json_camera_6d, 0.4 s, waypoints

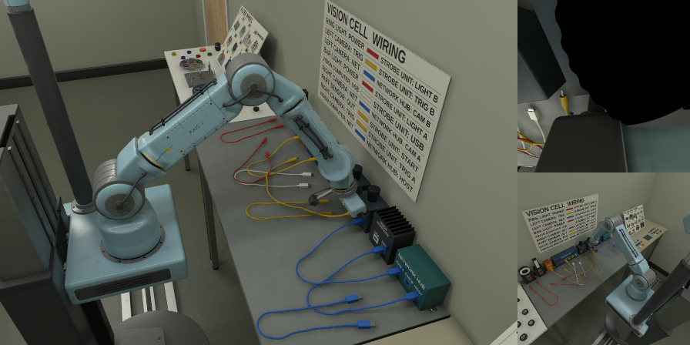R 266 108 1212, 33 69 64, 30 57 -77, 10. Base. Camera 863, -1 -80 -61
{"arm": {"position": [0.266, 0.108, 1.212], "rotation": [0.896, -0.444, 0.016, 0.297, 0.571, -0.765], "gripper": 0.010}, "base": [0.000, 0.000, 0.000]}

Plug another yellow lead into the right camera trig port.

{"arm": {"position": [0.267, 0.108, 1.212], "rotation": [0.896, -0.445, 0.002, 0.288, 0.576, -0.765], "gripper": 0.025}, "base": [0.000, 0.001, 0.000]}
